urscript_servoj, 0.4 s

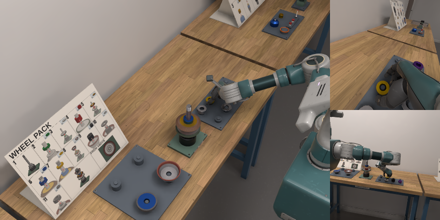R joints 77 67 -102 101 -150 69 -37, 589 -392 34, 48 10 -87, 22 -98 0, 35, tips 15 12 125, 15 81 125, 6 43 74, -10 40 66, -21 39 59. Torso joints 746. Base. Camera 32 709 1244, 41 -55 -73, -81 -58 -2
servoj([1.3469, 1.1641, -1.7726, 1.7568, -2.6190, 1.1971, -0.6387])
rq_move(163)
set_thumb([0.015, 0.012, 0.125])
set_index([0.015, 0.081, 0.125])
set_middle([0.006, 0.043, 0.074])
set_ring([-0.010, 0.040, 0.066])
set_little([-0.021, 0.039, 0.059])
set_torso([0.746])
set_base([0.000, 0.000, 0.0000])

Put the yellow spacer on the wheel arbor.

servoj([1.3232, 1.1505, -1.7774, 1.7376, -2.6387, 1.1809, -0.6166])
set_index([0.015, 0.079, 0.125])
set_ring([-0.010, 0.040, 0.065])
set_base([0.000, 0.000, -0.0003])
